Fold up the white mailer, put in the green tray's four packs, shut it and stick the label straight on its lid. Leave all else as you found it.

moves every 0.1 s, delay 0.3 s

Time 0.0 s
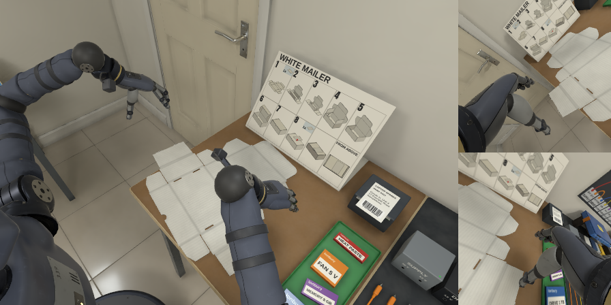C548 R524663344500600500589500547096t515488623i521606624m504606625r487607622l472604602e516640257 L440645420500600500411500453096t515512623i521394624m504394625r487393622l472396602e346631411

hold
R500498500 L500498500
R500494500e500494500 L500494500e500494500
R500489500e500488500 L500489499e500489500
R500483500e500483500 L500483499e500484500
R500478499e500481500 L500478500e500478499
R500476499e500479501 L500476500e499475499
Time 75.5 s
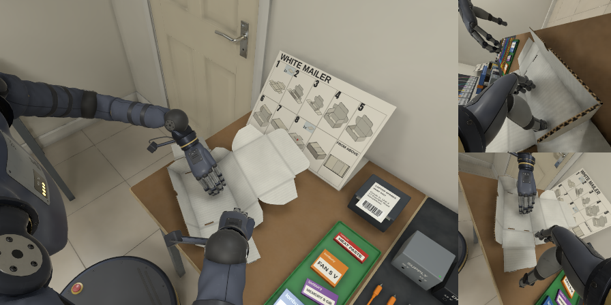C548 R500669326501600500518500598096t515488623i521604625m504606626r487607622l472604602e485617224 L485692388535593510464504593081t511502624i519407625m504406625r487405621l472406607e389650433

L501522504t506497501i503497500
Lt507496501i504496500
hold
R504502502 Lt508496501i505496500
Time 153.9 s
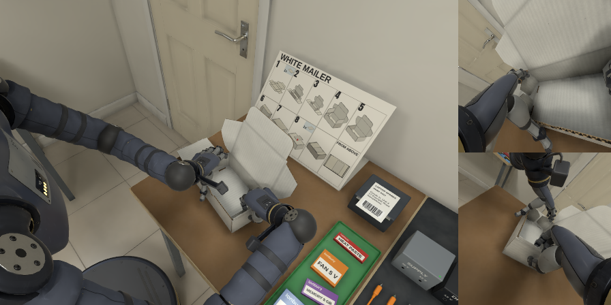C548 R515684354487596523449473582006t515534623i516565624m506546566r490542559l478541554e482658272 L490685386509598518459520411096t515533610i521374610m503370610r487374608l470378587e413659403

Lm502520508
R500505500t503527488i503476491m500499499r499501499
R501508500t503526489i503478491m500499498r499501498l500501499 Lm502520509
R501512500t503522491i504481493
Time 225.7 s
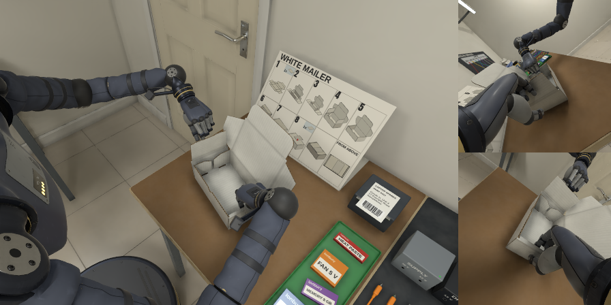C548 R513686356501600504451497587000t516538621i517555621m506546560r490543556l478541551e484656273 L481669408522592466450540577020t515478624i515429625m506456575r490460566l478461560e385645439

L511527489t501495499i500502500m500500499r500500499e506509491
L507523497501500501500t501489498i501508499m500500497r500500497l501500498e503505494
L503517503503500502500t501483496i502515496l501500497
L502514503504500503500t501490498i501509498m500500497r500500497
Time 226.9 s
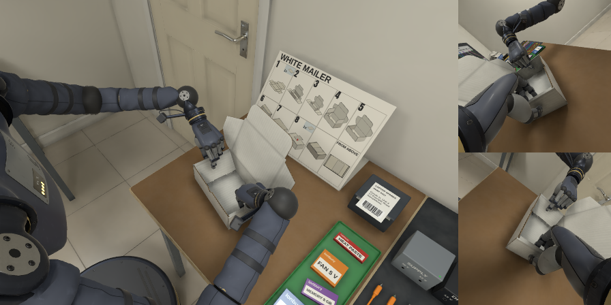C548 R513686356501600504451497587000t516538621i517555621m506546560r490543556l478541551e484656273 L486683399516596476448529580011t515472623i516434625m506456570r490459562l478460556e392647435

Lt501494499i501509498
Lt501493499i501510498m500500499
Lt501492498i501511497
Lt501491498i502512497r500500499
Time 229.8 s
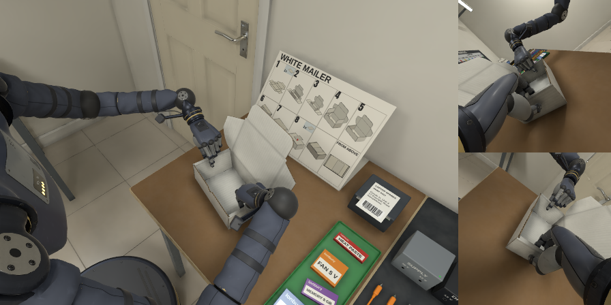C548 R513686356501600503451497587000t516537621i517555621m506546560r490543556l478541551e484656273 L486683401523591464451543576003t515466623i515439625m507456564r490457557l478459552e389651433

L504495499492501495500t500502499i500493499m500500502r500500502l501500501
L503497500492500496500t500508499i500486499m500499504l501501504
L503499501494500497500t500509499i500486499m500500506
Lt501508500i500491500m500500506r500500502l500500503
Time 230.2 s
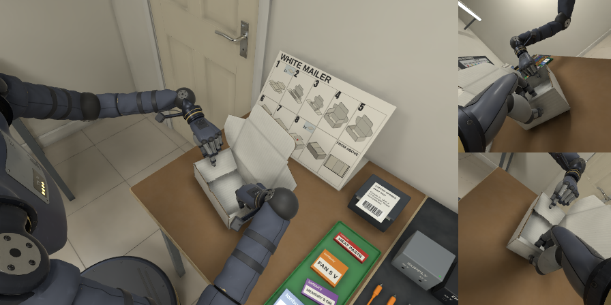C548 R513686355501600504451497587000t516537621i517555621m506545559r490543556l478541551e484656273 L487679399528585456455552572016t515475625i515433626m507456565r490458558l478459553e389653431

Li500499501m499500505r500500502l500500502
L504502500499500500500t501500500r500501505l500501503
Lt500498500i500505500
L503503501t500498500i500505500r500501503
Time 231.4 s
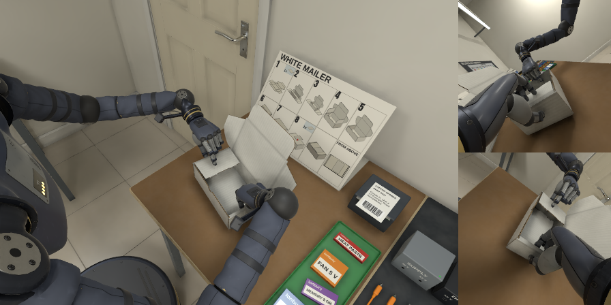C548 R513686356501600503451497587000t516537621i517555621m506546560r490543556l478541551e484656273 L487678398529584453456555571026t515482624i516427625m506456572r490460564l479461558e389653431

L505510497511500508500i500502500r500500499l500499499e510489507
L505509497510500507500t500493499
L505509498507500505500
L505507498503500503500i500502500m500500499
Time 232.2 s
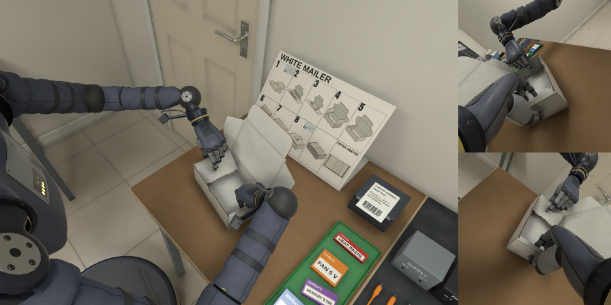C548 R513686356501600503451498587000t516537621i517555621m506546560r490543556l478541551e484656273 L488682397513597480448524582020t515479624i516432625m506456571r490460563l479460557e395646435

L504505500t502487498i501506499
L503505501t502486497i501506498r500500499
L502506502t502485497i501507498m500500499
L501506503t501483497i500510498r500500499l501500499
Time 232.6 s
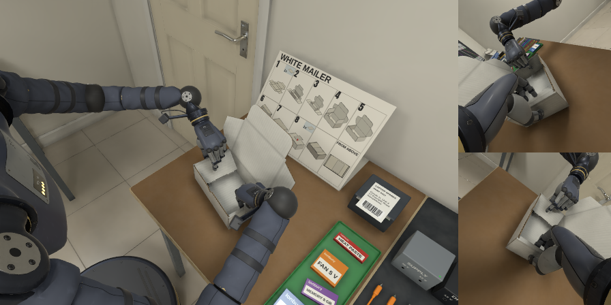C548 R513686356501600503451498587000t516537621i517555621m506546560r490543556l478541551e484656273 L488682398513597480448524582019t515479624i516434624m506456570r490459562l478460556e395646435

L501506504t502483497i501510498
L501506504t501484496i501512497m500500499r500500499
L501506503t502484496i502513496
L501505503t502485495i502515495r500499499l500499499
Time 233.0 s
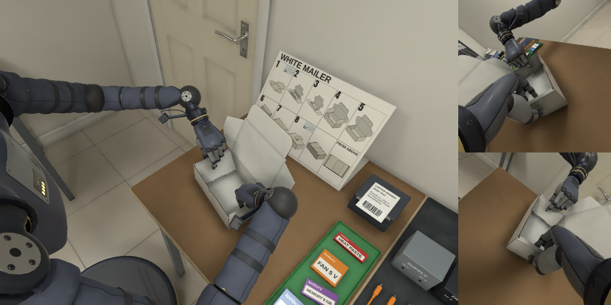C548 R513686356501600503451498587000t516537621i517555621m506546560r490543556l478541551e484656273 L487683399513597480448524582011t515473623i516437623m506456569r490459561l479460556e394646435

L500505504t502485495i503516494m500499499
L500506506t502484495i503519493r500499499
L500506506t502484495i503521492
L500506505i503523491m500500499r500500499l500500499
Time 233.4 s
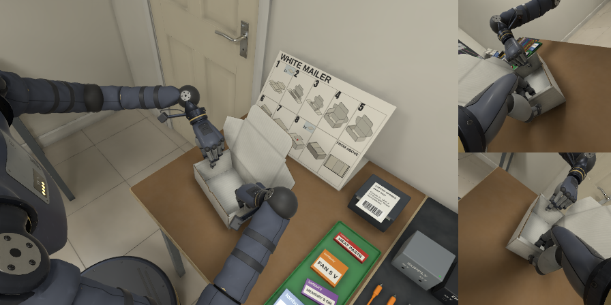C548 R513686356501600503451498587000t516537621i517555621m506546560r490543556l478541551e484656273 L486684400513597479448524582003t516466622i516439624m506456567r490459560l479459554e393646436

Lt502484494i503524490
Lt502483494i503526489
Lt501483493i501527488r499500499
Lt502481492i504527488m500500499
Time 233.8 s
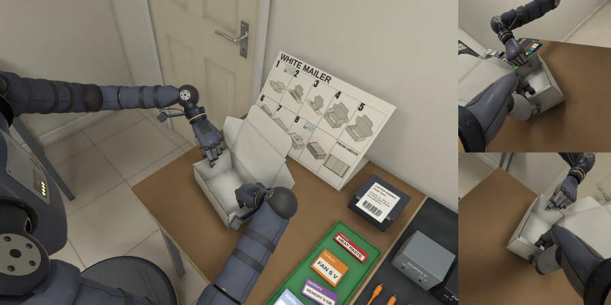C548 R513686356501600503451498587000t516537621i517555621m506546560r490543556l478541551e484656274 L486684401513597479448525582002t517464622i519438625m506456566r490458559l478459554e392646436

Li505528487r500499499l500500499
L503504502499500500500t501488496i501518494r500500499
L506499498496500498500t500498499i500503499m500500501r501500500l500500501
L509494494493500496500t500501500i500499500m500500501r500500501l500500501
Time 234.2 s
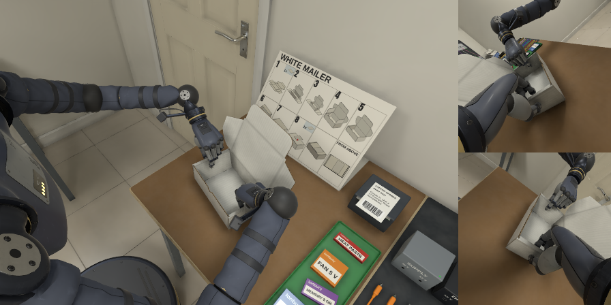C548 R513686356501600503451498587000t516537621i517555621m506546560r490543556l478541551e484656274 L486684401513597479448525582002t516463622i517438625m506456565r490458558l478459553e392646436

L510490492490500494500t500501500i501496500r500500501
L510490492488500493500t500496499i500499500
L509491493488500494500t500493498i500499500
L509492492489500494500t499498498i499493500m500500502r500501501l501500501
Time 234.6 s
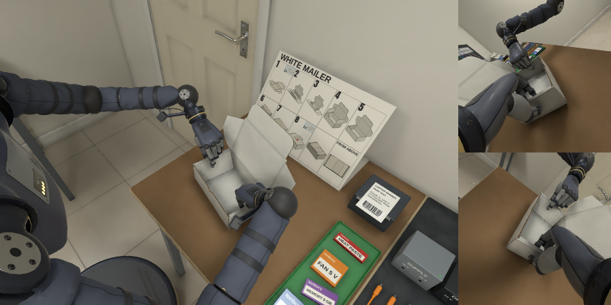C548 R513686356501600503451498587000t516537621i517555621m506546560r490543556l478541551e484656273 L487681399519594471450535579013t516473624i516435625m506456566r490458559l478459553e392648434

L509492491490501494500t499507499i499480501m500499503r500502503l500500502
L509493491492501495500t499498499i499487501m500501505r500502503l500500503
L509494492494500497500t499502499i500487500m500501505r500502503l500500502
L509496493496500498500t499506500i500487500m500501505r500500502l500500502
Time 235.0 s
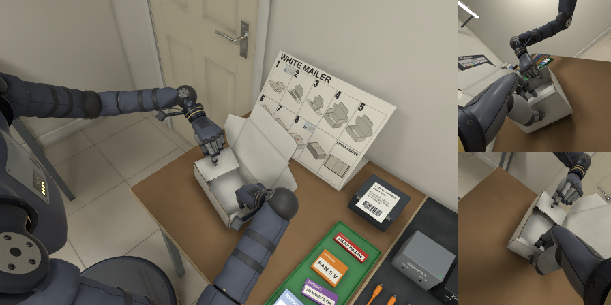C548 R513686355501600503452498587000t516537621i517555621m506545559r490543556l478541551e484656273 L489676396526587457454550573031t516487624i516427625m506456568r490459560l478459554e391651432

Lt499514500i500480499r500500502
L506502496498500499500t499518498i500483499r500500502l500500501
L505503499t499516496i500488498r500499503l501502502
Ll501502502
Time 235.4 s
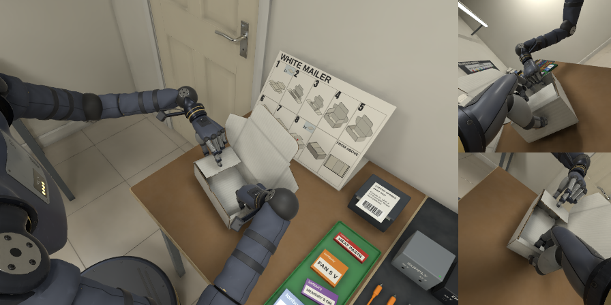C548 R513686356501600503452497587000t516537621i517554621m506545560r490543556l478541551e484656273 L490673394529584453456555571056t515503624i515406626m506457574r490460563l478459557e392652431

Lt500503498
Lt500498500
Lt502496501
Lt503494502
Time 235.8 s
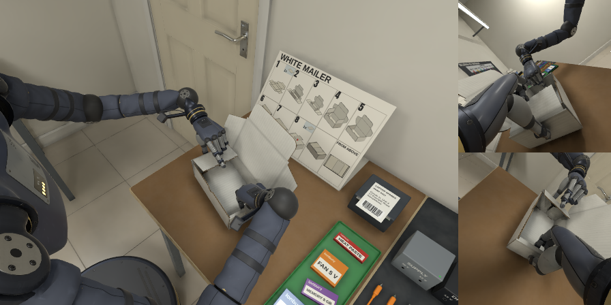C548 R513686356501600503451498587000t516537621i517554621m506546560r490543556l478541551e484656273 L491673393529583453456556570079t515519620i515394624m506457574r490460566l479461559e392652430

Lt504493503
Lt502491503
Lt501491503
Lt502492502
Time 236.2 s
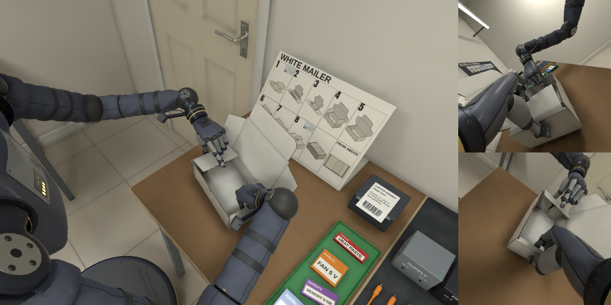C548 R513686356501600503451498587000t516537621i517554621m506546560r490543556l478541551e484656273 L491673393529583453456556570075t516516621i515394624m506457574r490460566l479461559e392652430

Lt503496501
Lt502499500
Lt501500499
Lt501500499
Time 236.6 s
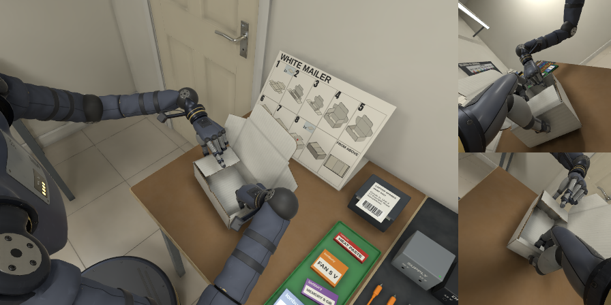C548 R513686356501600503451498587000t516537621i517554621m506546560r490543556l478541551e484656273 L491673393529583453456556570068t517509623i515394624m506457574r490460566l479461559e392652430

hold
Lt500499500
Lt500497501
Lt502499501
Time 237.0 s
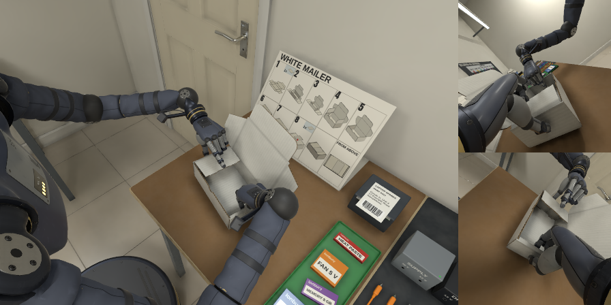C548 R513686356501600503451498587000t516537621i517554621m506546560r490543556l478541551e484656273 L491673393529583453456556570069t518509622i515394624m506457574r490460566l479461559e392652430

hold
Lt501498500
hold
hold
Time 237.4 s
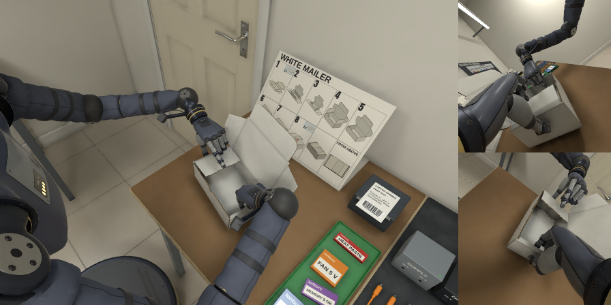C548 R513686356501600503451498587000t516537621i517554621m506546560r490543556l478541551e484656273 L491673393529583452456556570070t518510623i515394624m506457574r490460566l479461559e392652430

Lt497502501
Li501500500m500500503
Li502500500m499499518r500503509l500500502
Li504500500m498480540r499495534l501500523
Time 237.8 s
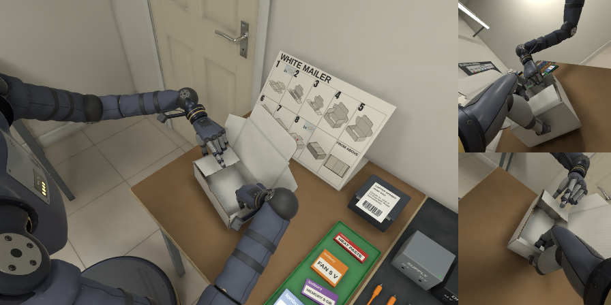C548 R513686356501600503451498587000t516537621i517554621m506546560r490543556l478541551e484656273 L491673393529583453456556570069t518509622i515394624m506457574r490460566l479461559e392652430

Lt499499500i505498500m498450545r495459553l498480545
Lm499441530r498435543l491446542
Lm500464511r498442519l492441521
Lm500481500r500473501l495457498
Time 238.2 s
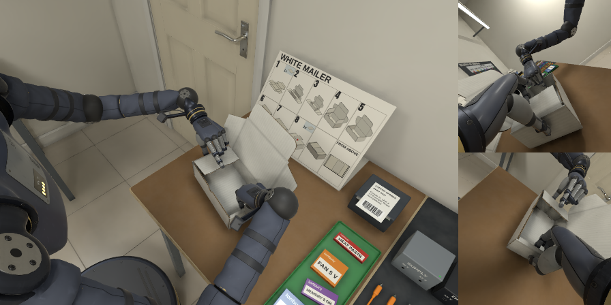C548 R513686356501600503451498587000t516537621i517554621m506546560r490543556l478541551e484656273 L490673393529583453456556570081t516514623i519398625m504437615r489453603l480461585e391652430

Lt499497501r500489498l500481493
Ll501492496
Lm500498500
Lt499496501
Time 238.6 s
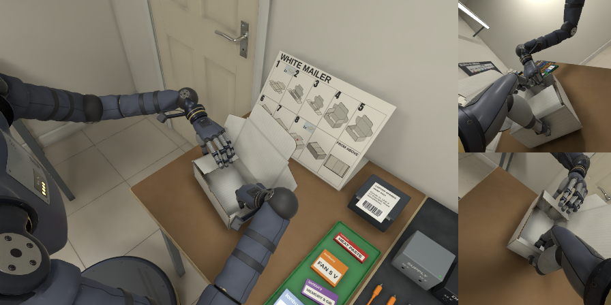C548 R513686356501600503451498587000t516537621i517554621m506546560r490543556l478541551e484656273 L490673393529583453456556570096t516514622i521395625m504397625r488398622l471401605e391652430

hold
Lt498496501
hold
hold
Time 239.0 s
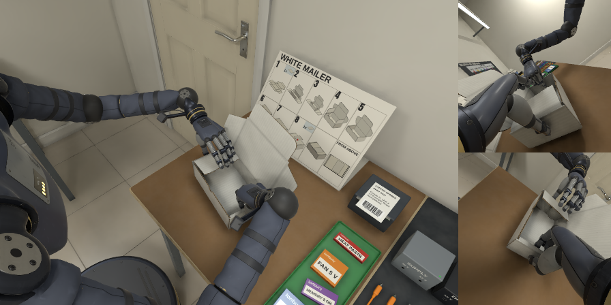C548 R513686356501600503451498587000t516537621i517554621m506546560r490543556l478541551e484656273 L490673393529583453456556570096t516513623i521395625m504394625r487393621l472395602e391652430

hold
Lt499497500
hold
Lt500496500
Lt500496501
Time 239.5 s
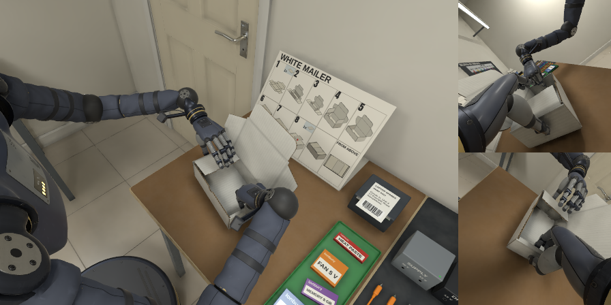C548 R513686356501600503451498587000t516537621i517554621m506546560r490543556l478541551e484656273 L490673393529583453456556570096t515512623i521395625m504394625r487393621l472395602e391652430

hold
Lt500497501
hold
hold
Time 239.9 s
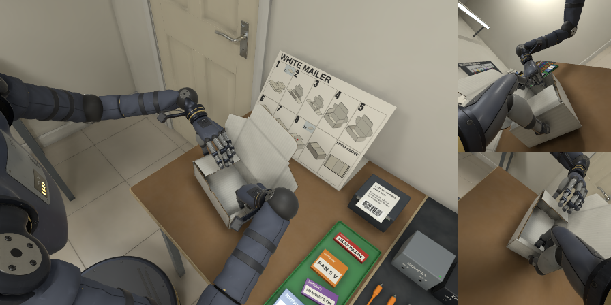C548 R513686356501600503452498587000t516537621i517554621m506546560r490543556l478541551e484656273 L491673393529583453456556570096t515510623i521395625m504394625r487393621l472395602e391652430

hold
hold
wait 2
Lt500498500
hold
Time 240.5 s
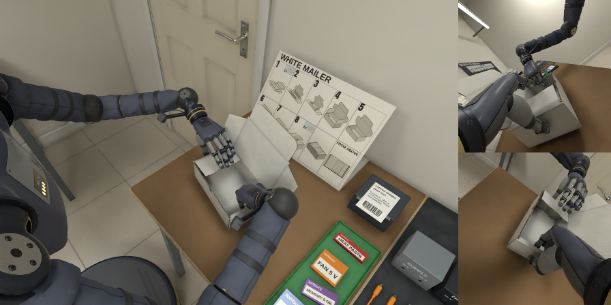C548 R513686356501600503452497587000t516537621i517554621m506546560r490543556l478541551e484656273 L491673393529583453456556570096t515510623i521395625m504394625r487393621l472395602e392652430

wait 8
Lt501498501
hold
hold
hold
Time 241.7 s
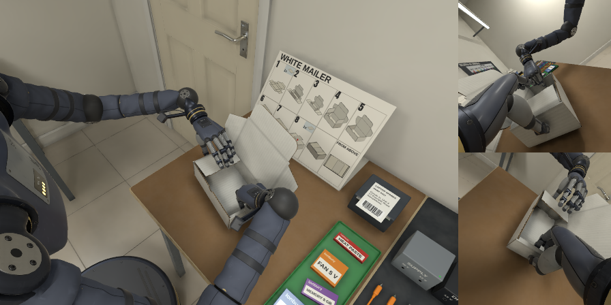C548 R513686356501600503452497587000t516537621i517554621m506546560r490543556l478541551e484656273 L491673393529583453456556570096t515510622i521395625m504394625r487393621l472395602e392652430

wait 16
Lt500498500
hold
hold
Lt500497501
hold
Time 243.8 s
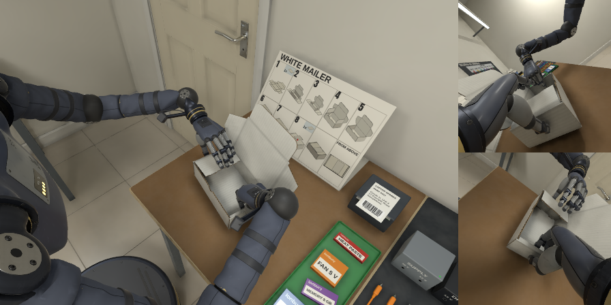C548 R513686356501600503452497587000t516537621i517554621m506545560r490543556l478541551e484656273 L491673393529583453456556570096t515510623i521395625m504394625r487393621l472395602e392652430

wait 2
Lt500498501
hold
Lt500498500
hold
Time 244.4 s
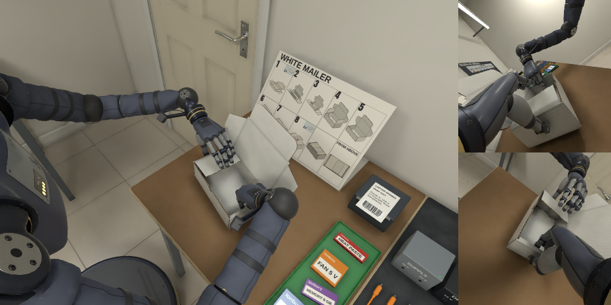C548 R513686356501600503452497587000t516537621i517554621m506546560r490543556l478541551e484656273 L491673393529583453456556570096t515509623i521395625m504394625r487393621l472395602e392652430

Lt501498500
hold
Lt501498501
hold
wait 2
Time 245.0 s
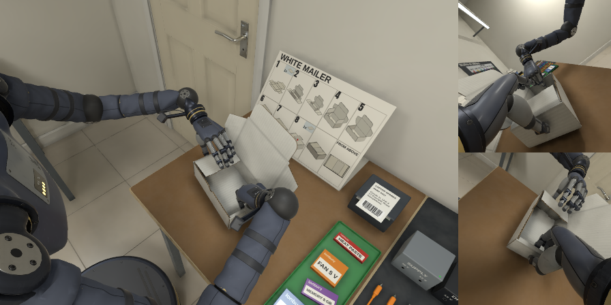C548 R513686356501600503452497587000t516537621i517554621m506546560r490543556l478541551e484656273 L491673393529583453456556570096t515510623i521395625m504394625r487393621l472395602e392652430

Lt500498500
hold
hold
hold
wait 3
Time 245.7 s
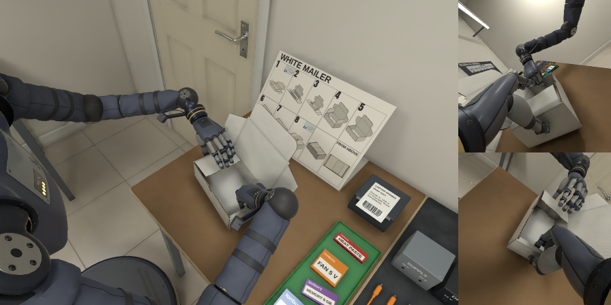C548 R513686356501600503452497587000t516537621i517554621m506545560r490543556l478541551e484656273 L491673393529583453456556570096t515510623i521395625m504394625r487393621l472395602e392652430

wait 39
L502505503502500502500t500491503i500504501m500505500r500505500l500503502
L502509505505500504500t500493502i500509501m500510500r500510500l500507504
L501511506508500506500i500511500m500512500r500512500l500508504
L501510505511500507500t500499500i500508499m500512500r500512500l501509504
R500523497 L502509502513500508500i500509499m500512500r500512500l501509504
L503507501513500509500t500496501i500500501m500499500r500505500l500505502
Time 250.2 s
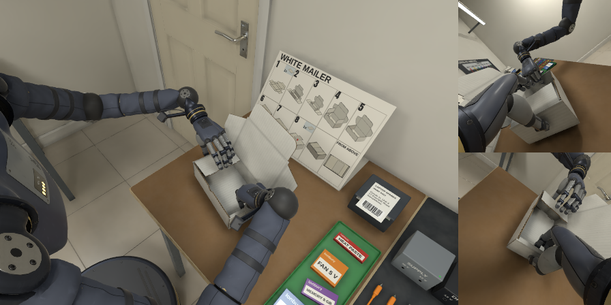C548 R513686356501600503451498587000t516537621i517554621m506546560r490543556l478541551e484656273 L490675395526587458453549574085t516504624i521405626m504403625r487403621l472402606e392651432

L503507501513500509500t500482502i500505501m500499500e512484508
L504507500513500509500t501466500i500511501m500502500l500502501
L504510500512500508500t502457496i499519499m500509499
L504513499509500506500
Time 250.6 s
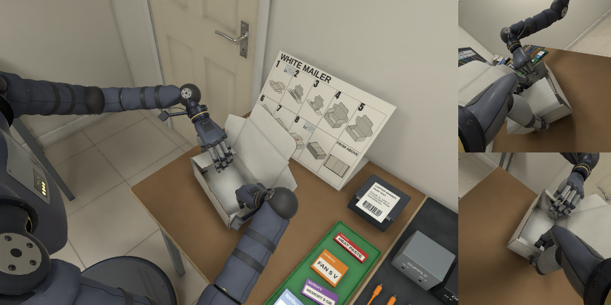C548 R513686356501600503451498587000t516537621i517554621m506546560r490543556l478541551e484656273 L489678396515596476449528581077t515502625i521410626m504409625r487412621l473409609e395645435

L504515499505500504500t502463492i500518497m500510499r500505500l500504501
L504516499502500502500t502463491i500519497m500509499r500508500
L503516501l500506502
L502515501t502466492l500507502
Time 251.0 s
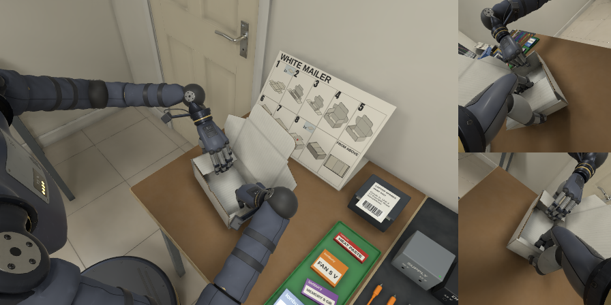C548 R513686356501600503451498587000t516536621i517554621m506546560r490543556l478541551e484656274 L488683397505599491447511584055t516489625i521419626m504419624r487412621l473409608e399642435

L502515501r500505500
L501516503t503466491i499520497m500504500r500505500l500506502
Lt503463489i499525495m500510499r500505499
L501512503
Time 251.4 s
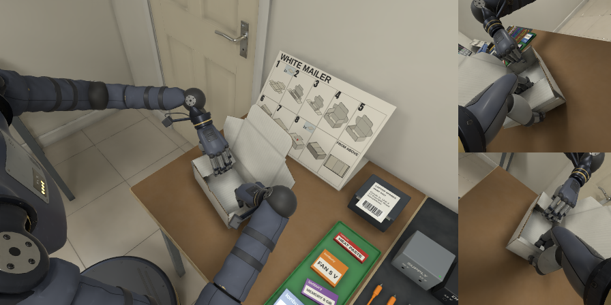C548 R513686356501600503451498587000t516536621i517554621m506546561r490543556l478541551e484656274 L488687398505600492447509585045t515483624i521422625m504425624r488419622l473410609e399643435

Lt503464489i500526495r500505499
hold
hold
hold
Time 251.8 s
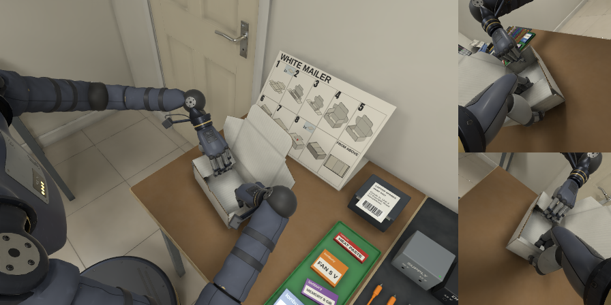C548 R513686356501600503451498587000t516536621i517554621m506546561r490543556l478541551e484656274 L488687398506600492448510585040t515481624i520423624m504430624r488422621l473410609e399643435

L502506502495500499500t503472492i499518497m500503499r500502500l500503501
L503501500491500497500t501490499i500506500m500501500r500501500l500501500
L504496499488499494500t500501500i500499500m500499500r500499500l500499500
L505492497487499493500t500499500
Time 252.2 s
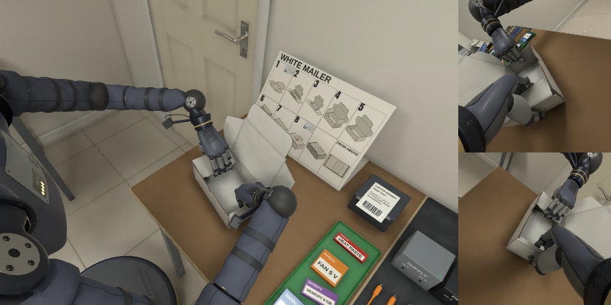C548 R513686356501600503451498587000t516536621i517554621m506546561r490543556l478541551e484656274 L488687398506600492448509585040t515482624i521424624m504430624r488423621l473411609e399643435

L505489497487500492500t500497500i500499500m500498500r500498500l500497499
L505486498487500492500t500495500i500498500m500497500r500497500l500496499
L503485500486500492500t500498500i500493501m500489501r500492500l499493497
L502484502486500492500t500497500i500490501m500485501r500489500l499492496
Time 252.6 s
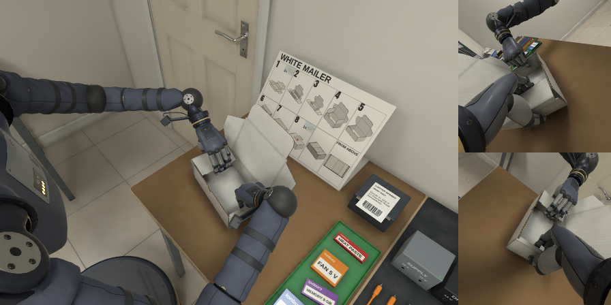C548 R513686356501600503451498587000t516536621i517554621m506546560r490543556l478541551e484656274 L489683397514596477449527582052t515492624i521422625m504429624r488422621l473410609e395647434

L500486505487500493500t501500500i500487500m500484501r500486500l499491496
L499489507489500494500t500497500i500498500m500500501r500503501l500510503
L500497506492500495500t501486500i500512500m500509500r500512500l501519504
L501504503494500497500t501470497i500520499m500514498
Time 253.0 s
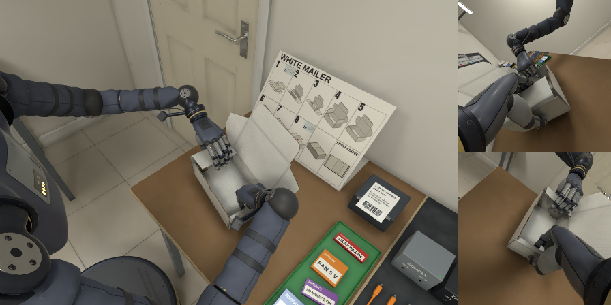C548 R514686355501600503452497587000t516536621i517554621m506545560r490543556l478541551e484656273 L488676397524588460453547575070t515496624i521409626m504414625r488410621l472401605e391650433

L503509501t503456491i500523497m500513497r500505499l500505501
L505510498t503456491i499515498r500505499l500504501
Ri504480490 L506509495t503455489i499515498m500509499r500506499l500505501
L506508494t503460490i499515498m500508499l500505501
